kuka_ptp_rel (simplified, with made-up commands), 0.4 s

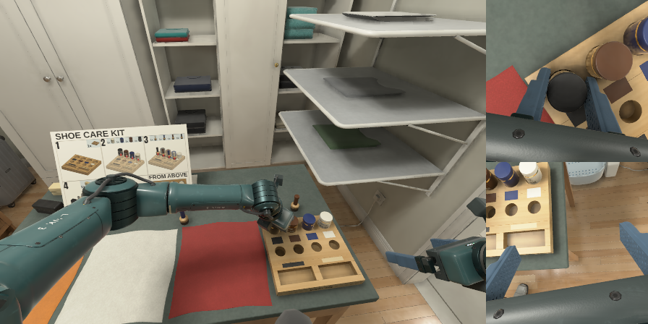R joints 54 86 -74 129 -120 41 -154, 422 -293 1015, 55 27 -79, 45 -89 0, 110. L joints 64 18 -89 85 -133 64 -131, 520 2 895, 37 -17 -91, -42 -91 0, 37. Torso joints 498. Base. Head 12 38. Camera 114 18 1439, 77 16 -62, 21 -98 0

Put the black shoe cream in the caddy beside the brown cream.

L: PTP_REL {A1 -0.38, A2 -0.13, A3 -0.25, A4 -0.66, A5 -0.26, A6 -0.66, A7 -0.13}
L: GRIP(31.2)
